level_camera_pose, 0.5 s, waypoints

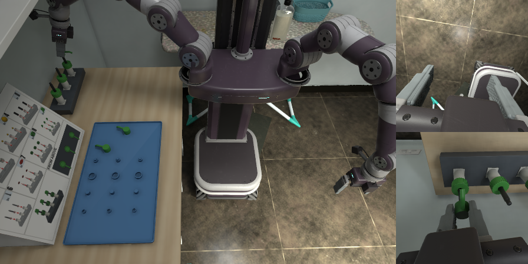R -560 678 899, -33 94 -7, 22 0 -98, 25. L 557 877 384, 0 100 0, -100 0 1, 94. Base. Camera 1633, 0 81 59, 100 -1 0
R360669475467594493522500402025 L639719346500600500400500501094 B500500500

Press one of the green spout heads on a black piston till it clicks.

R360673475467594493522500402015
